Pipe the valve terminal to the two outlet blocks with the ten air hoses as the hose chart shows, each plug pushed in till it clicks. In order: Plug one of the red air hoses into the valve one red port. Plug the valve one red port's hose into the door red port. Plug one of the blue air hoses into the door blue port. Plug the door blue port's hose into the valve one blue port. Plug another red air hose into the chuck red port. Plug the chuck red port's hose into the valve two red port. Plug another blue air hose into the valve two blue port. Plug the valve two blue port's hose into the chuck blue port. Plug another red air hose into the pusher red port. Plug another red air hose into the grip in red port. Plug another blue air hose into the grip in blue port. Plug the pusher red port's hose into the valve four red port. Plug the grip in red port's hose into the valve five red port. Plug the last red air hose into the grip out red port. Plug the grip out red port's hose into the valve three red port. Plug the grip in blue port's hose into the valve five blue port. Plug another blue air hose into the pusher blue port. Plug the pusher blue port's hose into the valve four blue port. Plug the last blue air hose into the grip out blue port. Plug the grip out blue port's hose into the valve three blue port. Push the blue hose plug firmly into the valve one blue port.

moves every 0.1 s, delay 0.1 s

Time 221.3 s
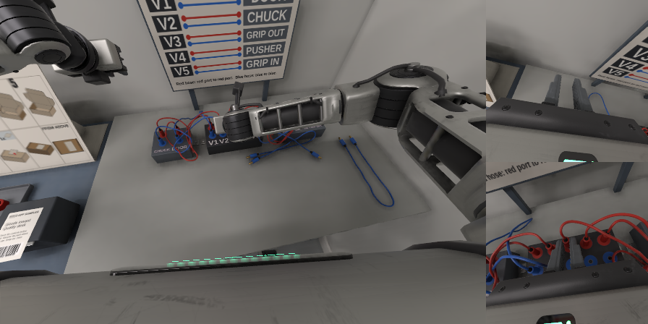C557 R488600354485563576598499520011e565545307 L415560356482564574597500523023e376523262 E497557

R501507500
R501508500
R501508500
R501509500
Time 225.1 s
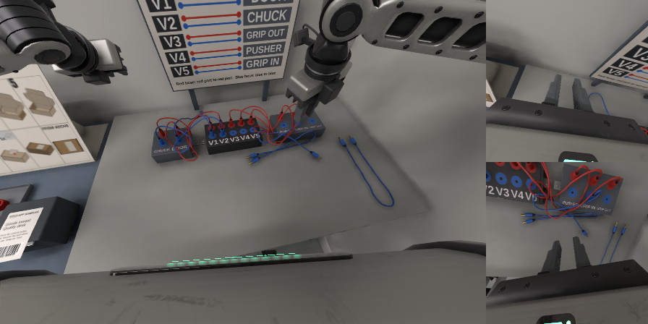C557 R542575327513599509580484558023e601523293 L415560356483564574597500523023e376523262 E497557

R540536500488495486500e502509499
R532536500490496487500
R523534500492496489500
R513530500495497493500
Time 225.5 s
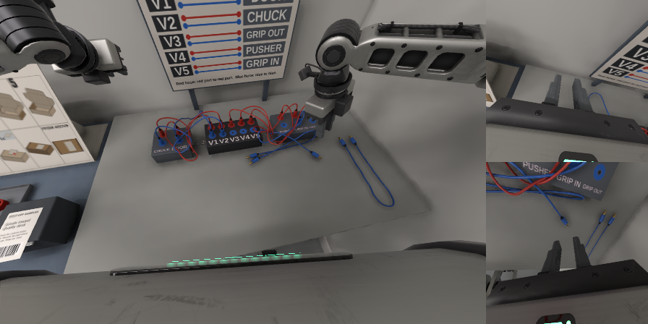C557 R558591327533594493572480567023e600528293 L415560356482564574597500523023e376523262 E497557

R505525500498499496500
R501516500
R500507500500500500500
hold
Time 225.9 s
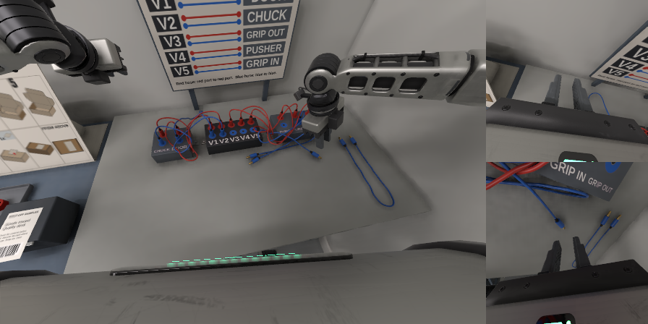C557 R560600327538592491569479569023e599531295 L415560356482564574597500523023e376523262 E497557

hold
hold
R499512502501499501500
R498523503501497501500
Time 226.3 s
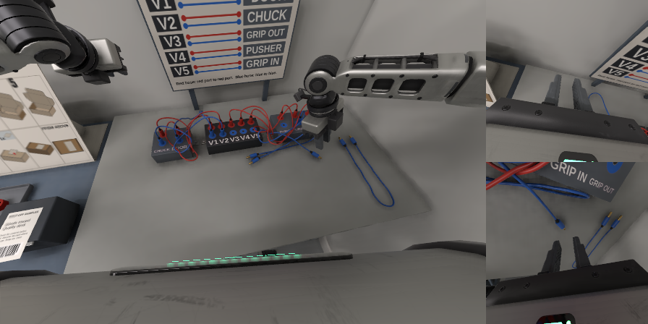C557 R560604328537593492569479569023e599532295 L415560356483564574597500523023e376523262 E497557

R499526503501497501500
R499523502
R500518501
R500513500
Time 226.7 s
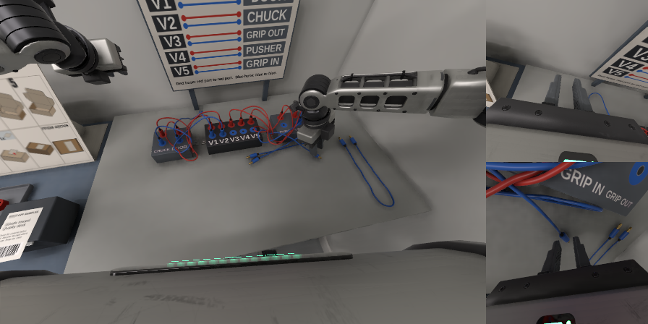C557 R560612328536593493568479570023e597537295 L415560356482564574597500523023e376523262 E497557

R500508500
R501504500
hold
hold
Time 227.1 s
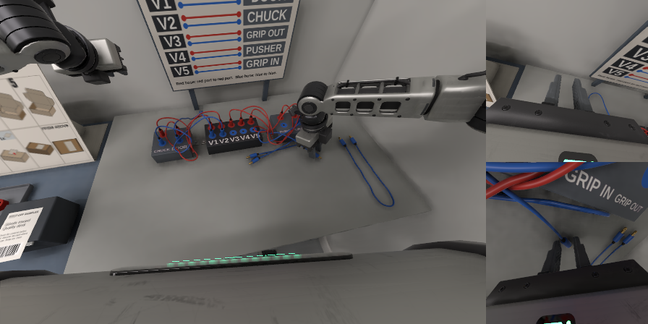C557 R560614328536593493568479571023e597538295 L415560356482564574597500523023e376523262 E497557

hold
R500500500500500500477
R500501501
hold
hold
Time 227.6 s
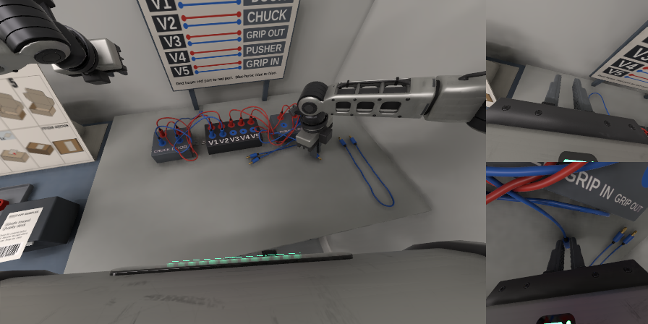C557 R560615329536593493568479571012e597538295 L415560356482564574597500523023e376523262 E497557

hold
hold
R500487500501500501500e503491499
R499473499502501502500e508485496
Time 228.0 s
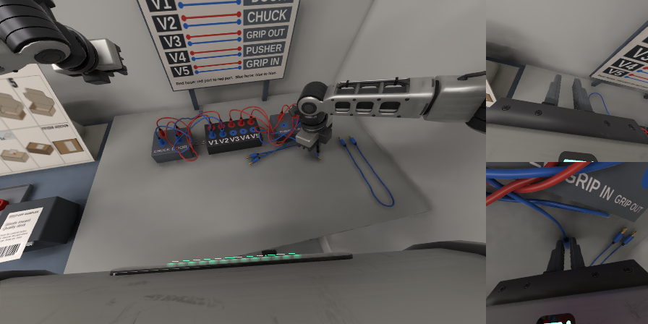C557 R560611328535593494568479570012e597537295 L415560356482564574597500523023e376523262 E497557

R498461499504504506500e515482490
R497455499507507510500e522481483
R496451495511509514500e529481475
R493450490514511515500
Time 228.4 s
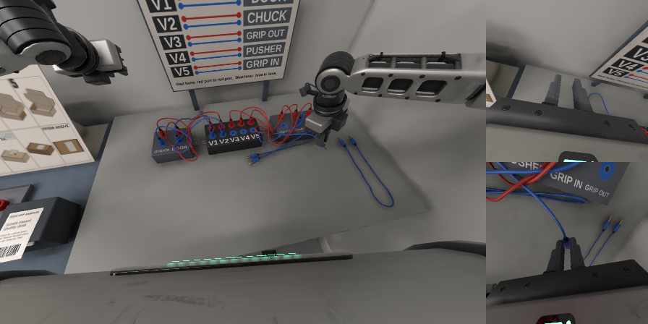C557 R558594327522598502577482562012e607528287 L415560356483564574597500523023e376523262 E497557

R482453488517512516500
R470461491519513516500
R459476499520514515500
R451489508521514514500
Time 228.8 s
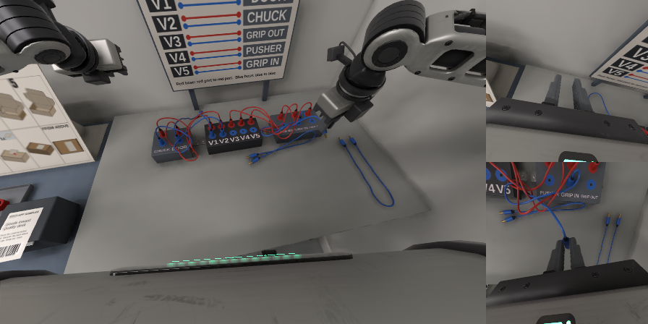C557 R546577324502596528591487540012e612525281 L415560356482564575597500523023e376523262 E497557

R449498514522514512500
R449501518523515511500
R450504521523515509500e456511538 Le500500500
R452508523523515508500e447515538 Le500500501
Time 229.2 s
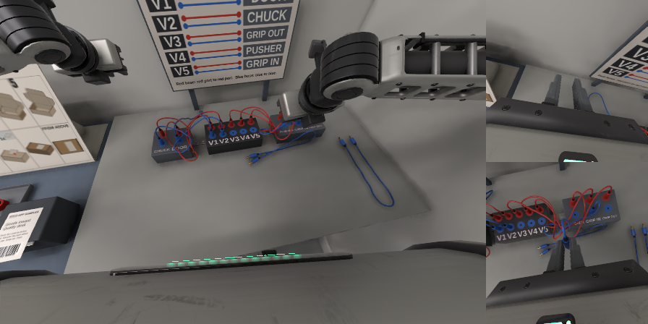C557 R524577332497581559599492515012e598529295 L415560356482564574597500523023e376523262 E497557

R456513527523515506500
R463519529522514504500
R476527527518511503500
R488532522514509502500
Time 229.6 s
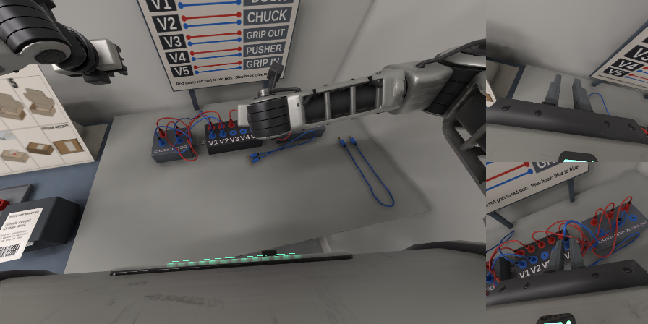C557 R507587344507557582600499492012e575539306 L415560356482564574597500523023e376523262 E497557

R497531515508505500500
R500527507
R501518503
R501509501500501500500
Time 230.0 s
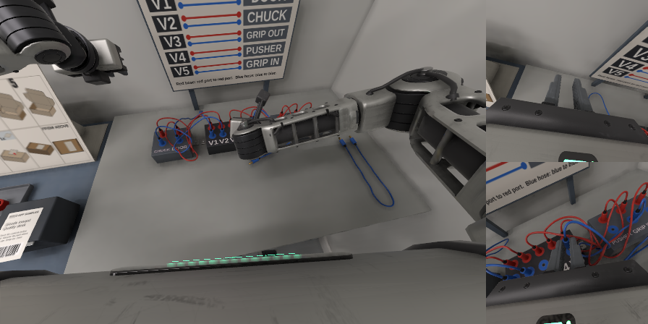C557 R507596347509553584599500489012e570546306 L415560356482564574597500523023e376523262 E497557

hold
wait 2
R501501501500500499500
R501503502502500497500
R501504502502499496500
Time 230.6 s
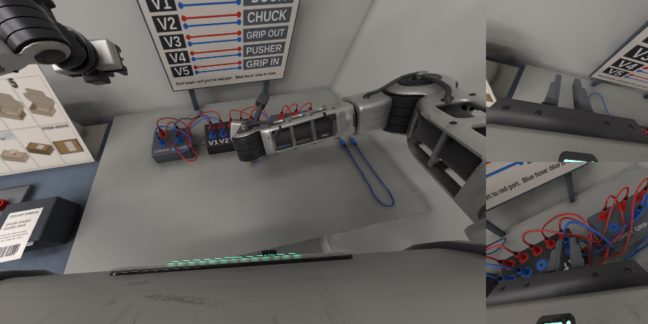C557 R507597348511552585599498488012e570547306 L415560356482564574597500523023e376523262 E497557

R501505501
R500506501
R500506500
R500505500
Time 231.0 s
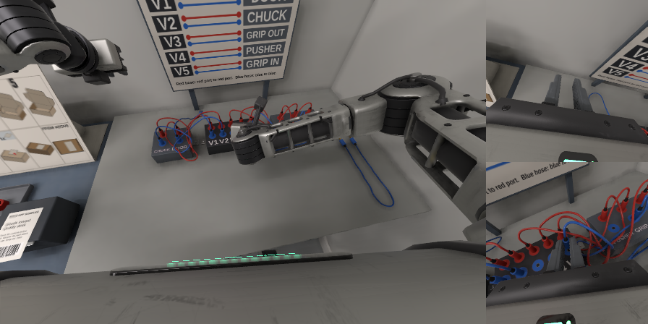C557 R507599348511551585599496489012e569548306 L415560356482564574597500523023e376523262 E497557

R500506501
R500507501
R500508500
R500508500
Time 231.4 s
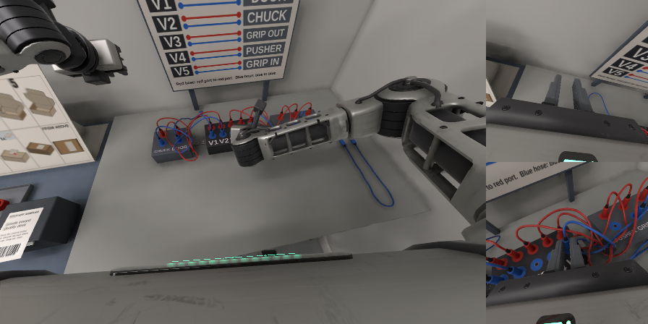C557 R507601348511550586599496489012e568549305 L415560356482564575597500523023e376523262 E497557

R500510500
R500511500
R501513500498500500500
R500501501500500500500
